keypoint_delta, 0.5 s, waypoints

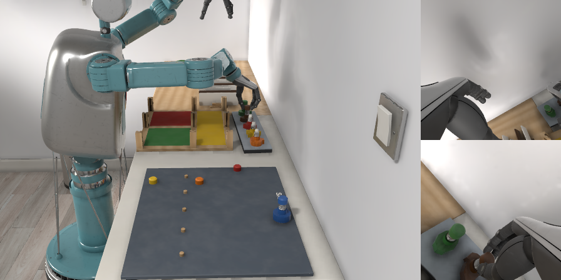R 147 570 1608, 1 100 -3, 99 -1 13, 16, tips 15 31 124, 21 62 125, 4 63 125. L 24 238 1756, 0 100 0, -97 0 -25, 96, tips 15 12 123, 21 -106 124, 4 -106 125. Base. Camera 652, 0 41 91, 100 0 0

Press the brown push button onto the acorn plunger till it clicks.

R501504500515500502485501498t501509498i500494499m501496499 L500500500 B500500500
